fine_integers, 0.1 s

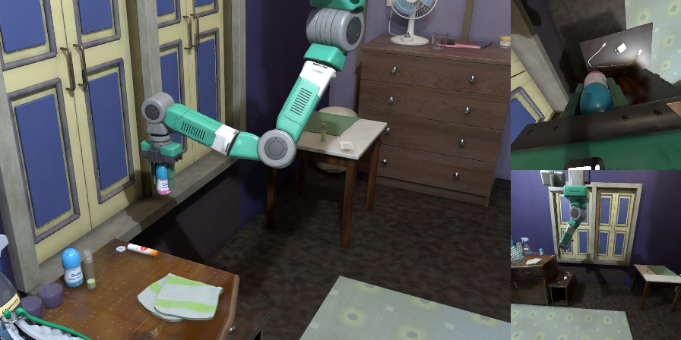R 255 -405 766, 0 0 -100, 0 100 0, 40. Base. Camera 1446 505 1470, -81 -42 -41, -46 89 0
25486,-40479,76554,-49,-31398,-47,4048,0,0,0

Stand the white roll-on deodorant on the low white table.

25442,-40481,76566,-53,-31404,-19,3370,-5357,-85,0
